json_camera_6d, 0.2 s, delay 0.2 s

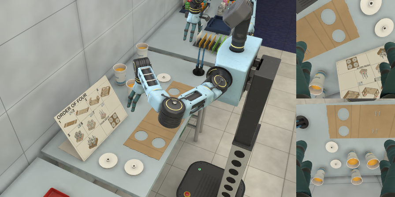R 254 -372 1702, 0 75 66, -48 58 -66, 112, tips 19 -66 131, 19 66 131, -19 66 131, -19 -66 131. L -30 17 1462, 0 75 66, -82 38 -43, 112, tips 19 66 131, 19 -66 131, -19 -66 131, -19 66 131. Base. Camera 1325, 0 -75 -66
{"right": {"position": [0.254, -0.372, 1.702], "rotation": [0.878, 0.318, -0.358, -0.479, 0.576, -0.662], "gripper": 0.112, "thumb": [0.019, -0.066, 0.131], "index": [0.019, 0.066, 0.131], "middle": [-0.019, 0.066, 0.131], "ring": [-0.019, -0.066, 0.131]}, "left": {"position": [-0.030, 0.017, 1.462], "rotation": [0.578, 0.543, -0.609, -0.816, 0.381, -0.435], "gripper": 0.112, "thumb": [0.019, 0.066, 0.131], "index": [0.019, -0.066, 0.131], "middle": [-0.019, -0.066, 0.131], "ring": [-0.019, 0.066, 0.131]}, "base": [0.000, 0.000, 0.000]}

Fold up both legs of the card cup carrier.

{"right": {"position": [0.254, -0.372, 1.702], "rotation": [0.878, 0.318, -0.358, -0.479, 0.576, -0.662], "gripper": 0.112, "thumb": [0.019, -0.066, 0.131], "index": [0.019, 0.066, 0.131], "middle": [-0.019, 0.066, 0.131], "ring": [-0.019, -0.066, 0.131]}, "left": {"position": [-0.037, 0.047, 1.450], "rotation": [0.879, 0.314, -0.359, -0.477, 0.578, -0.662], "gripper": 0.112, "thumb": [0.019, 0.066, 0.131], "index": [0.019, -0.066, 0.131], "middle": [-0.019, -0.066, 0.131], "ring": [-0.019, 0.066, 0.131]}, "base": [0.000, 0.000, 0.000]}
